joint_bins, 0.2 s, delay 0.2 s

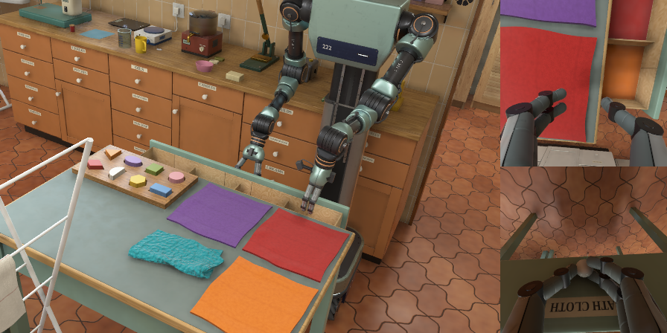R joints -27 1 96 0 -37 -89, 366 -248 723, 53 -1 -85, 1 100 0, 12, tips 0 -17 144, 12 12 145, -12 12 147. L joints 40 -12 54 -4 -92 8, 619 100 902, 3 -10 -99, -100 -1 -3, 50, tips 0 34 146, 12 -33 147, -12 -33 147. Torso joints 811. Base. Camera 1914 430 1811, -79 -34 -52, -44 89 9

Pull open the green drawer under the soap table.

126 128 129 128 129 128 0 128 128 128 128 128 128 128 128 128 128 128 129 128 128 128 102 128 128 128 128 128 128 128 128 128 128 128 128 128
